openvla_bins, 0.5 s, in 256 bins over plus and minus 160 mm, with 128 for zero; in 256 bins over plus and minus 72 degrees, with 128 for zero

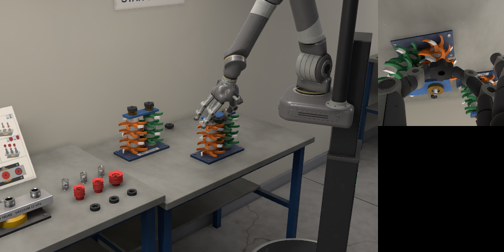R 129 -36 2062, -19 82 54, -85 13 -50, 36, tips 0 -30 175, 30 95 176, 0 29 178, -30 94 176. Base. Camera 903, 1 -94 -35

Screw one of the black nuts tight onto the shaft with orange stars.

109 80 161 128 106 121 35 128 128 128 128 128 128 128 128 128 128 128 128 128 128 128
